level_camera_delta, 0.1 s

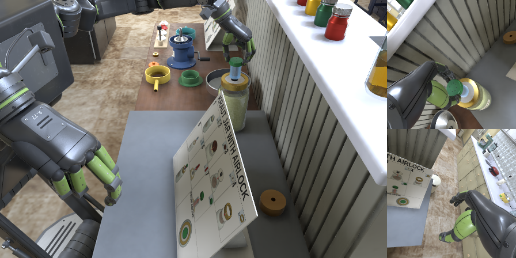R -159 344 286, 0 100 0, 94 0 -35, 80, tips 15 -1 124, 24 94 126, 6 94 125, -10 40 66, -21 39 59. L 143 465 913, 0 100 0, -95 0 31, 38, tips 17 -20 124, 25 -73 125, 6 -73 125, -10 -43 56, -22 -42 51. Base. Camera 1540, 0 64 77, 100 0 0

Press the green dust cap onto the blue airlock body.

R500500500500500500499t500500500i499499500m500501500r500500500l500500500 L500498500500500500485t505462486i497521494m500517494r500500500l500500500
